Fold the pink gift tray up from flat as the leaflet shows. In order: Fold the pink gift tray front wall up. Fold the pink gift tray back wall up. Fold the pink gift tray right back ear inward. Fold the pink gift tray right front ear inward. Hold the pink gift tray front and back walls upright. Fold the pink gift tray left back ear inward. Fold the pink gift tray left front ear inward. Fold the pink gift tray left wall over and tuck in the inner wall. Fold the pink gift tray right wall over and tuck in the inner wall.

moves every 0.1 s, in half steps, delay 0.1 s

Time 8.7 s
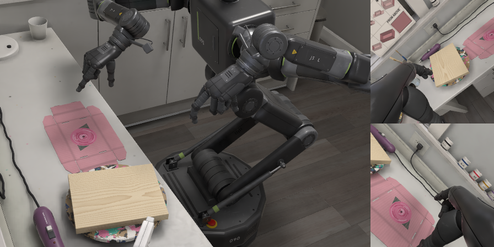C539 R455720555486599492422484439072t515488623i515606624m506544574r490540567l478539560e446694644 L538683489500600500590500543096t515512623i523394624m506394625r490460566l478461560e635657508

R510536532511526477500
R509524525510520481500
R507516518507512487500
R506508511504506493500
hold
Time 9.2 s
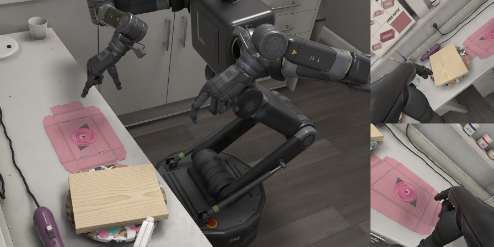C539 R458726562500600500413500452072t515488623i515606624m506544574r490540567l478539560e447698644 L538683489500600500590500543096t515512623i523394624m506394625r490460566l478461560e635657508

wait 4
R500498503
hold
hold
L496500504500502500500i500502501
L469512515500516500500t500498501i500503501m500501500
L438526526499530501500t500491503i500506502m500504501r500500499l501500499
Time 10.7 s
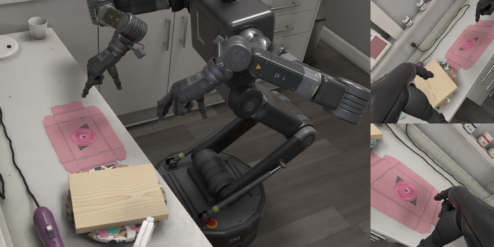C539 R458726562500600500412500452072t515488623i515606624m506544574r490540567l478539560e447698644 L515694498499600499600501506096t515510623i523401626m506396626r490460567l479461560e613670486

R500498503 L424538532499538501500e372626446
L423540534499538501500e374612467
L423538534496538501500
L424540535496538501500
L426540534499538501500
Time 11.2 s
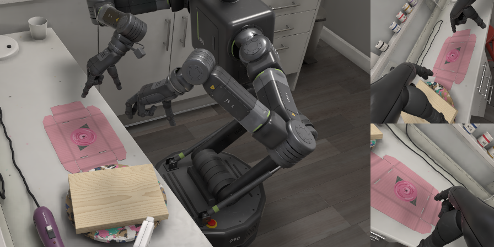C539 R457726562500600500412500452072t515488623i515606624m506544574r490540567l478539560e447698644 L495705505498600498596501472096t515510623i524397625m506396626r490460567l479461560e582697478

L427542532499538501500
L427542529499536501500
L428544531499536501500
L428546531499538501500
L430548532497538503500
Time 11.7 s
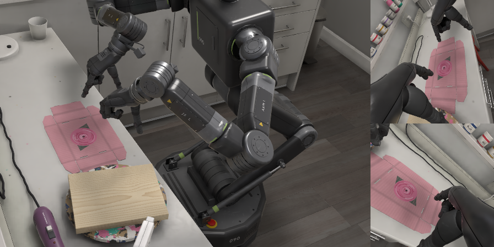C539 R457726562500600500412500452072t515488623i515606624m506544574r490540567l478539560e447698644 L476717513498600498581501442096t515509623i524397625m506396626r490460567l479461560e559707482

L431548531497538503500
L434552528499536501500
L438556526499536501500
L447564523500538503500
L456566519500536503500
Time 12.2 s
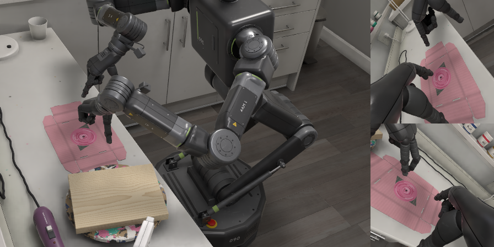C539 R457726562500600500412500452072t515488623i515606624m506544574r490540567l478539560e447697644 L458732519496600499557501418096t515509623i524397625m506396626r490460567l479461560e542713490

L478544512499522501500
L493516507
hold
hold
hold
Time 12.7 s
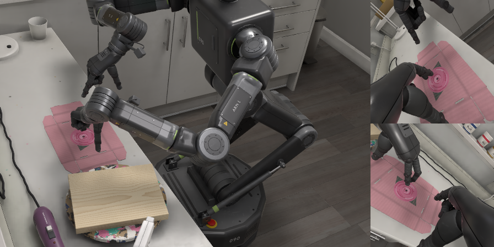C539 R457726562500600500412500452072t515488623i515606624m506544574r490540567l478539560e447697644 L455738521495600499548501412096t515509623i524397625m506396626r490460567l479461560e539715492

hold
hold
L501494501
hold
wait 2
R507510490499504501500t500503501i500498501 L500524503
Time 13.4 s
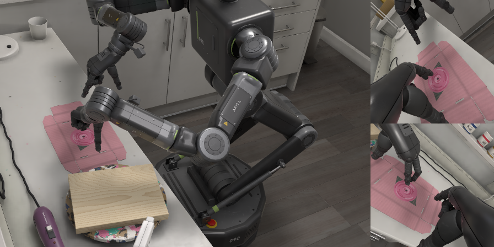C539 R457726562500600500412500452072t515488623i515606624m506544574r490540567l478539560e447697644 L455738520495600499548501413096t515509623i524397625m506396626r490460567l479461560e539715492

R512522479500508503500t500508502i500492502 L500548506
R514530471500510503500t500511501i500488501 L501554504
R514530471499510501500t500512500i500489500 L500540500
R514532474499510501500t500509497i500493497e508502469 L501530501
R514532477500510503500t500509492i500492489e505488469 L501522504
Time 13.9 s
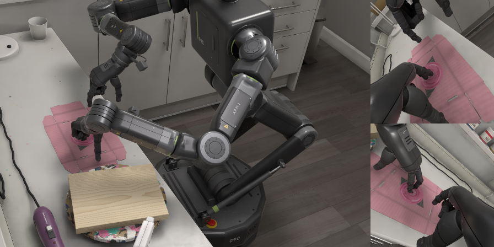C539 R461734555499600500409499459049t515503624i515590625m506544574r490540567l478539560e450700636 L455749521495600499549501413096t515509623i524397625m506396625r490460567l479461560e541720494

R512532479500510503500t500511485i500488483e508496472 L500516503
R511534480499510501500t501510486i501491486e512512473 L501522501
R508538483499508501500t500504492i500497493e512520479 L501524501
R505538486499508501500t500503497i500499499r500501499 L501526501m500500501
R501524493499506501500t499501498i500500499 Lt500498501
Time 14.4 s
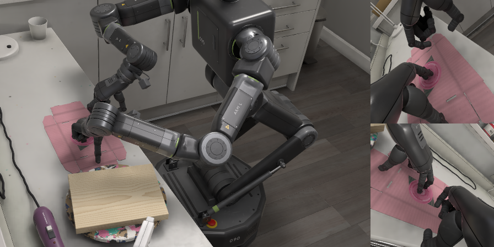C539 R463743550497600500406497467031t516515608i516578608m506544574r490540566l478539560e453703629 L455750521493600500548503413096t515511623i524397625m507397624r490460567l479461560e541720494

Rt500501499
Lt500497501i499500500
Lt499496501
Lm499499502
Lt499497500m499498502
Lt499499500
R497498500 Lt499501499
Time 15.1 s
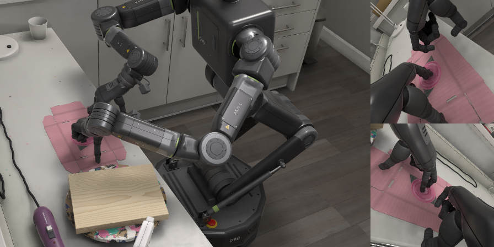C539 R463745549496600499405496468029t516516607i516577607m506544574r490540566l478539559e453703629 L455750521493600500549504413096t515511622i523397625m507397625r490460567l479461560e541720494

Lt499502499
hold
Lm499497502
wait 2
R499518501 Lt498501499m499496501
R497538500 Li501500500
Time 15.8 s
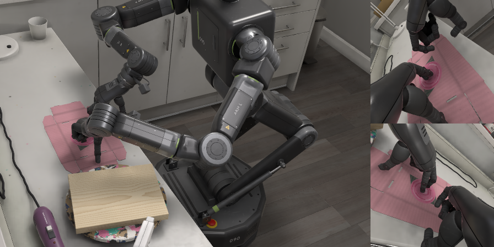C539 R463745549496600499405496468029t516516607i516577607m506544574r490540566l478539559e453704629 L455750521492600501548505413096t515512622i523397625m507398625r490460567l479461560e541721494

R496542501 Lt498502499m499495501
R499530501 Lt498501500
R499520501
R499514501 Lm498495501
R499508501
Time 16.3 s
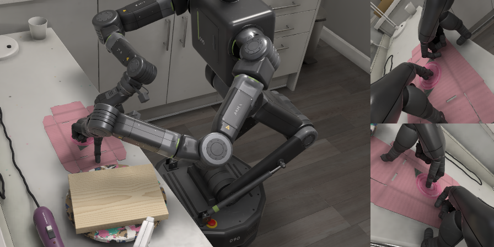C539 R463753549496600499405496468029t516516607i516577607m506544574r490540566l478539559e455708630 L455750521492600501549504413096t515511622i524397625m507398625r490460567l479461560e541721494

R497504500 Lm498495501
R491502497 Lm498494501
R484502493 L501526501
R482502493 Lt499502499
R482502493 Lm499494500
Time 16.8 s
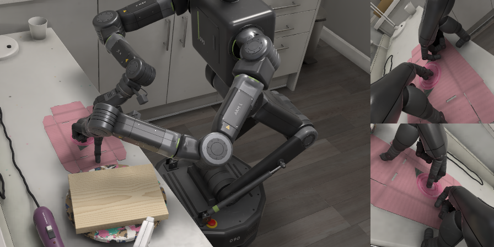C539 R461754548496600499405496468029t516516607i516577607m506544574r490540566l478539559e455708629 L455750521492600501548504413096t514511622i524397625m506398626r490460567l479461560e541721494

R484502493e497492497
R486502495t501501499 Lm499493500
hold
Rt502503499 Lt500502499
Rt503503499 Lt501502499m501493500
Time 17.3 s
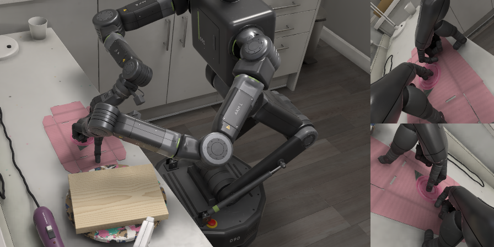C539 R460754547497600499406497467031t514515607i516577607m506544574r490540566l478539559e454707629 L455750521492600500549504413096t514511622i524397625m505397625r490460567l479461560e541721494

hold
R490502499t503504498
R490500499 Lt501502500
R489496497t503504498 Lm501492501
R489492497 Lt502502500i499500500
R489488497t504504498 Lt502502499m502492500
R490486496
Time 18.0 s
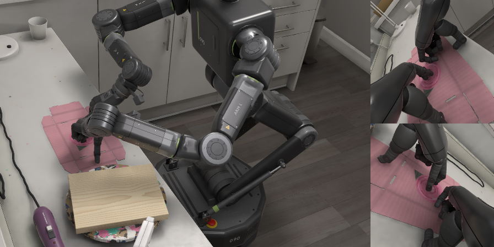C539 R460753547497600499406497467030t515516607i516577607m506544574r490540566l478539559e454707629 L455750521492600500549504413096t514511622i524397625m505397626r490460567l479461560e541721494

R489486495
R489484495 Lm503494500
R487484493 Li501500500
R486482492t504504497 Lt503502500
R483480492 Lm503496501
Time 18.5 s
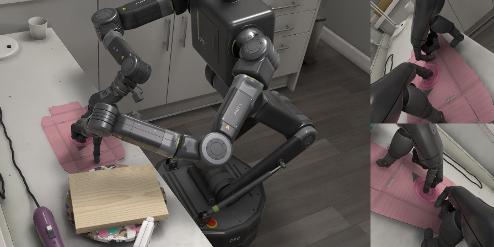C539 R459750547497600500406497467030t515516608i516577607m506544574r490540566l478539559e454705629 L454750521492600500549504413096t514511622i523397625m505394625r490460567l479461560e541721494

R480478489 Lm503497501
R480482489t500500499 Lm503498501
R481482490t497497501 Lt503502499m503499501
R479486490
R477490489t498497501 Lm502500501
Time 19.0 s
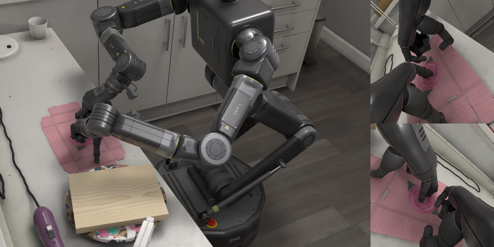C539 R454746544497600499405496468027t517518606i516577607m506544574r490540566l478539559e453702628 L454750521492600500549504413096t515512622i524397625m506394625r490460567l479461560e541721494

R477494489 Lm502501501
R479498490
R479502490e500492497 Lm502502501
R479504490 Lt503501500
R481508490 Lm502502501
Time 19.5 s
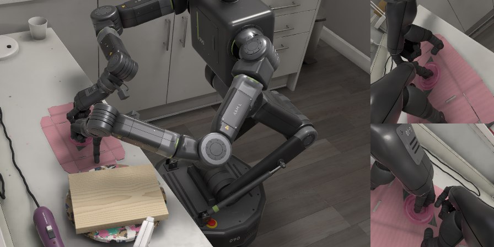C539 R448745541496600499405496468030t516516607i516577607m506544574r490540566l478539559e453701626 L454750521492600500549504413096t515512621i524397625m506394625r490460567l479461560e541721494

R486512495 Lm502503502
R489512495
R491508497 Li500500499m502504502
R496504499
Lm502505502
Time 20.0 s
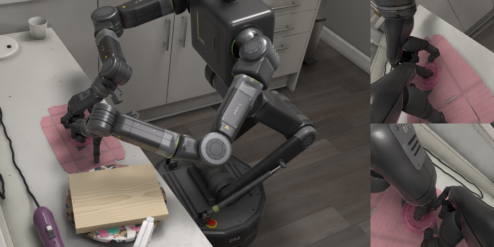C539 R445748539497600499405497468030t516516607i516577607m506544574r490540566l478539559e454702626 L454750521492600500549504413096t515513621i524398626m506394625r490460567l479461560e541721494

Li500498499
Li500497498
Li500495497m502505501
R500498503 Li500494497
R502494510 Li500493496m502506501
R502490521 Li501493496m502506502
R518486534 Li501492496m502507502
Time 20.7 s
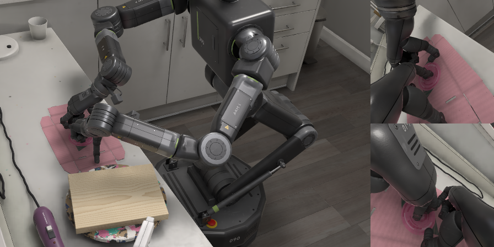C539 R445748540496600499405496468030t516516607i516577607m506544574r490540566l478539559e453702627 L454750521492600500549504413096t515513621i523397625m506395624r490460567l479461560e541721494

R549486542500498500500 Li501493496
R569498541e496508518 Li501495497
R574516536500498500500e502514510 Li500501500
R558528526501498499500 Li500503501m503508503
R530532512
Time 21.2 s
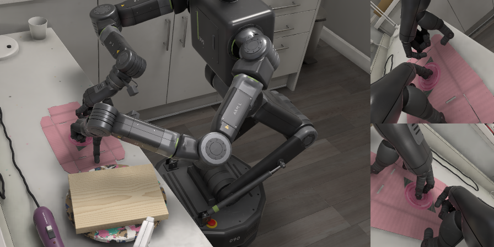C539 R458748550496600498406496466030t516516607i516577607m506544574r490540566l478539559e453705632 L454750521492600500549504413096t515514621i524396625m506395625r490460567l479461560e541721494

R507526504
R500520500
R500512500 Lm502508502
R500506500
R497502500 Li500498499
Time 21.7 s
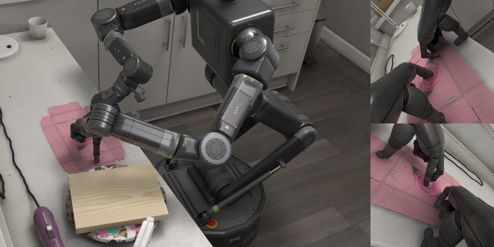C539 R460754550497600499406497466030t516516607i516577607m506544574r490540566l478539559e453707632 L454750521492600501549505413096t515514621i524398626m506396625r490460567l479461560e541721494

R490502496 Lm502509502
R484502493
R483502492 L511524500i500497498
R486500492i500500501 L513524501i500496498m503509502
R487500493 Li500496498
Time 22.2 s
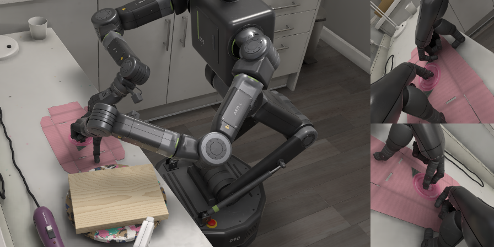C539 R458754549497600499406497466030t515516607i516577607m506544574r490540566l478539559e454707632 L454750521492600501549505413096t514514621i523399626m506396625r490460567l479461560e541721494

R487502496 L513526501i501495497
Rt502503499 Li501494497
R490502499t502504499 Li501494497
Li501493497m504510502
Rt503505499 Li501493497
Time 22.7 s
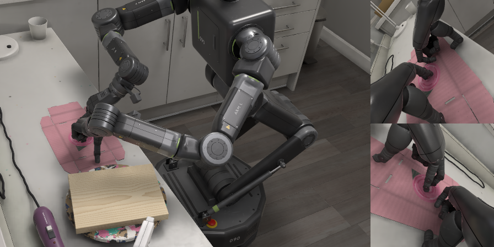C539 R457754548497600499406497465032t515514608i516577608m506544574r490540566l478539559e454707631 L455750521491600501549505413096t513514621i524396625m505396625r490460567l479461560e542721494

Rt503505498 Li500499500m505510502
R489498497t503506498 Lt505500501i500501501
R489496497
R487492496t503506497i500500499
R487488496t503506497 Lt506499500m505510502
R487486496t503506497
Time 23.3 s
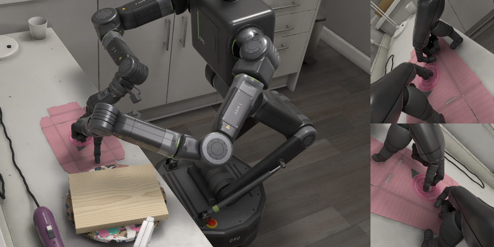C539 R457753548497600500406497465030t515516608i516577607m506544574r490540566l478539559e453706632 L454750521491600500549505413096t514515621i524398625m506397625r490460567l479461560e542721494

R489484495
R487484493t503505497i500500501
R486482492 Lt503499501
R483482492 Lm504508502
R481482490t504503497e496484496
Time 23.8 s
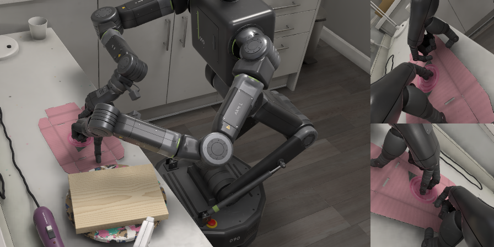C539 R456750548497600499406497465028t515518607i516577608m506544574r490540566l478539559e453705631 L455750521491600501549505413096t516515620i523398626m507398625r490460567l479461560e542721494

R477482489e494482494 Lt502498501
R474484486 Lm504507502
R473488485t503501499 L507526501i501498499
R470492485t503499499 L506526500t502498501m503506502
R471496486t502498500 Lt501498501
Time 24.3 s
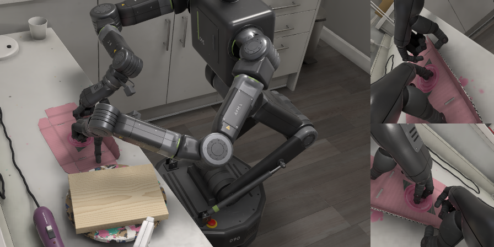C539 R451745545497600499406497466025t518521605i516577608m506544574r490540566l478539559e452701630 L454750521491600501549505413096t516515620i524399626m508398625r490460567l479461560e541721494

R474498486t500497500 Li500496498
R477502486 Lt500498501i500496498m502505502
R477506489t499498500 Lt499498500i500495497m501505502
R479508490t499498500 Lt499498501i500494497
R481510490t498498500 L506526500i500493497m501505502
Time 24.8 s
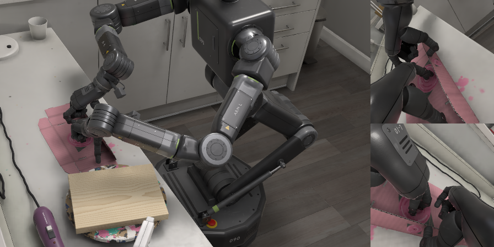C539 R445746542497600499406497466028t518518606i516577608m506544574r490540566l478539559e453701628 L454750521492600501549505413096t516515620i524398626m508398625r490460567l479461560e541721494

R484512493 Lt498498501m501504502
R487514496 Li500498499
R493510499 Li500501500m500504502
Rt499499500
Lt497498500
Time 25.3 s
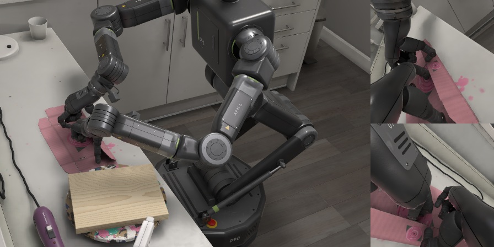C539 R442748540497600499406497466029t517516607i516577608m506544574r490540566l478539559e453702627 L454750521492600501549505413096t516515620i523399626m508398625r490460567l479461560e541721494

Rt499499499 Lm499503502
Li502497499
R497490503500496500500t499500499 Li502496499
R493470504500492500500 Lt497498501i502496498m499502502
R483454500501486499500e487468513 L506524500
R473452493501478496500e487464513 Li500498499
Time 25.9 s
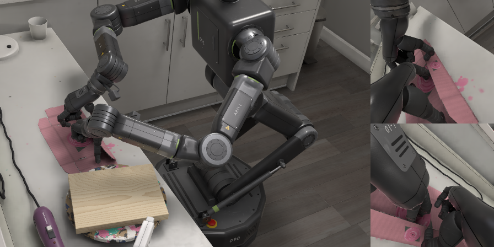C539 R442744540497600499407497463029t515516607i516577608m506544574r490540566l478539559e452699629 L455750521492600502549505413096t515514620i524398625m507398625r490460567l479461560e541721494

R464462485501472496500 Li500498499
R456478480503470497500t501500500 Li500497499
R453494474503468497500 Lm499502502
R453506471501468496500 Li500496498
R456518474501470496500
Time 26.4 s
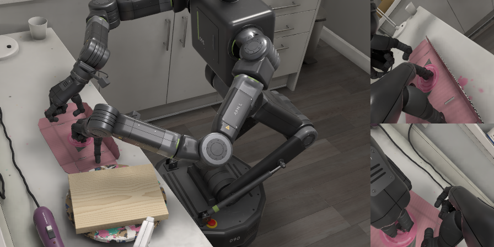C539 R432738535500600502420502440029t516517607i516577608m506544574r490540566l478539559e451694628 L455750521492600501549505413096t515514620i524398626m506397625r490460567l479461560e541721494

R460528475501470496500
R467538479504470496500 Li501496498m500501502
R476546485503470497500 Li501496498
R484548490501476496500 Li501495497
R493540496 Li501494497
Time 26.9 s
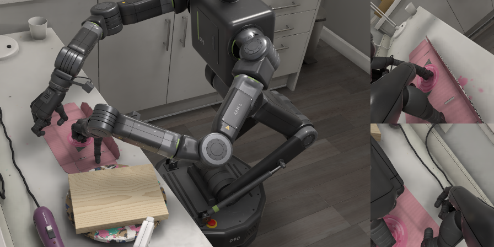C539 R423747529503600506439507421029t516517607i516577608m506544574r490540566l478539559e455698622 L455750521492600501549505413096t515514621i524398626m506397625r490460567l479461560e541721494

R497528500500496500500 L503526500i500493497
R500518503 L501526499i500497499
R500510503 Li499500500
R499508501 L500526500i500501500m499501502
R503504503
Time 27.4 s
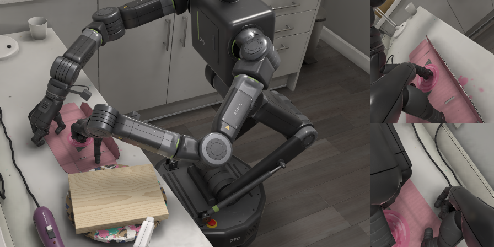C539 R423753529504600506442507419029t516517607i516577608m506544574r490540566l478539559e456701622 L455750521492600501549505413096t515514621i523397625m507397625r490460567l479461560e541721494

R510502507e493496513 L501526499m498501502
R514500511 L500526497i500497499
R516500512
R514500511 Li500496498
R511502508i500498499 L499526499t497498500m497500501
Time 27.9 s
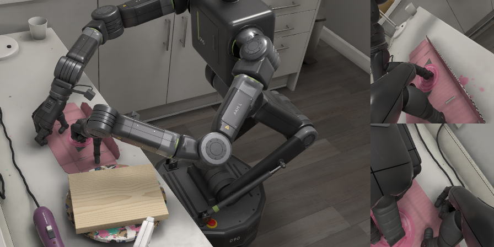C539 R425753531503600506442507419031t516517607i516580608m506544574r490540566l478539559e454700625 L454750521492600502548505413096t515514621i523399626m508397625r490460567l479461560e541721494

R510502507 Li501496498
Ri501493498 Li501495498m496500502
Ri501491498 L500524497t496498501
Ri502489498 Li500495498m495500502
Ri502488498 Li500495498
